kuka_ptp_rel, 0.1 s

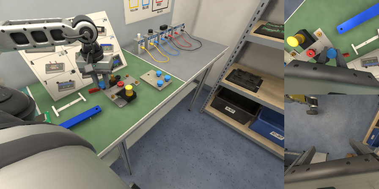R joints -5 123 7 114 -59 78 -79, 350 -370 206, 0 1 -100, 97 24 0, 110. L joints 57 95 -59 123 -88 87 -118, 310 395 94, 0 -1 -100, -54 84 -1, 27. Torso joints 400. Base. Head 36 46. Camera 105 47 424, 56 41 -72, 59 -80 0

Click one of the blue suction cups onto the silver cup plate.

L: PTP_REL {A1 -0.03, A2 0.19, A3 -0.08, A4 -0.32, A5 0.59, A6 -0.38, A7 -0.48}
L: GRIP(16.8)
